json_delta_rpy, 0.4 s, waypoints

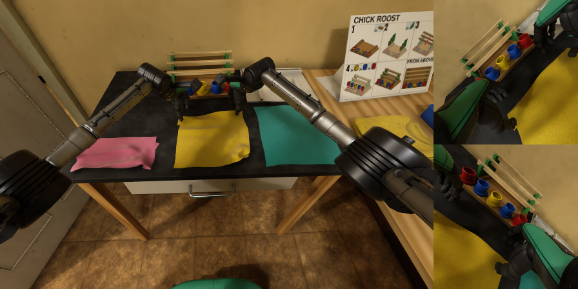R 705 -104 829, -1 3 -100, 99 17 0, 50, tips 15 14 124, 21 79 125, 4 79 125, -13 80 121, -28 81 110. L 682 86 829, -1 -4 -100, -98 18 0, 50, tips 15 -14 124, 21 -80 125, 4 -79 125, -13 -79 122, -28 -82 110. Base. Head -3 42. Camera 142 -4 1280, 64 -4 -76, -5 -100 1

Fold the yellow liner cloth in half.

{"right": {"position": {"x": 4.3, "y": -0.7, "z": 24.9}, "rotation": {"roll": -0.1, "pitch": 0.1, "yaw": -0.6}, "thumb": {"thumb_x": 0.0, "thumb_y": 0.1, "thumb_z": 0.2}, "index": {"index_x": 0.0, "index_y": 0.3, "index_z": 0.0}, "middle": {"middle_x": 0.0, "middle_y": 0.1, "middle_z": -0.1}, "ring": {"ring_x": 0.1, "ring_y": 0.2, "ring_z": -0.1}, "little": {"little_x": 0.4, "little_y": 0.7, "little_z": -0.2}}, "left": {"position": {"x": 9.1, "y": 0.2, "z": 23.9}, "rotation": {"roll": 0.5, "pitch": 0.2, "yaw": 0.0}, "thumb": {"thumb_x": 0.2, "thumb_y": 0.0, "thumb_z": 0.0}, "index": {"index_x": 0.0, "index_y": -0.2, "index_z": 0.0}, "middle": {"middle_x": 0.0, "middle_y": -0.4, "middle_z": 0.1}, "ring": {"ring_x": 0.0, "ring_y": -0.6, "ring_z": 0.1}, "little": {"little_x": 0.1, "little_y": -0.3, "little_z": 0.0}}, "base": {"forward": -0.2, "left": -0.7, "turn_left": 0.0}}
